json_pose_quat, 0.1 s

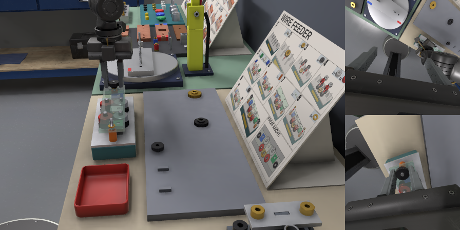R 406 -157 98, 0 0 -100, 93 -38 0, 29. L 457 -10 447, 0 0 -100, 0 -100 0, 110. Camera 196 -1110 504, 33 82 -47, 93 -38 -2
{"right": {"position": [0.406, -0.157, 0.098], "rotation": [0.002, 0.831, 0.557, -0.001], "gripper": 0.029}, "left": {"position": [0.457, -0.010, 0.447], "rotation": [0.000, -1.000, 0.000, 0.000], "gripper": 0.110}}

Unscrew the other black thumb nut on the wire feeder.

{"right": {"position": [0.406, -0.157, 0.097], "rotation": [0.002, 0.715, 0.699, -0.001], "gripper": 0.026}}
